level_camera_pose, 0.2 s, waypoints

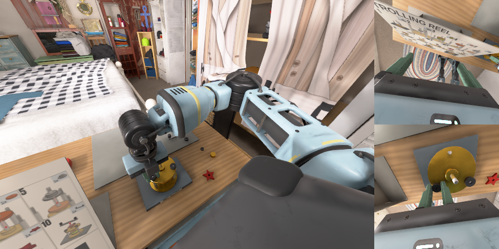R -115 394 215, -1 100 1, 83 1 56, 22. L -421 164 -6, 0 100 0, 79 0 62, 110. Base. Head -38 39. Camera 502, 0 63 78, 100 0 0
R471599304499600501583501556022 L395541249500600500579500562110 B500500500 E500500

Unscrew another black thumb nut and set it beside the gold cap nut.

R471599304499600501546500589014
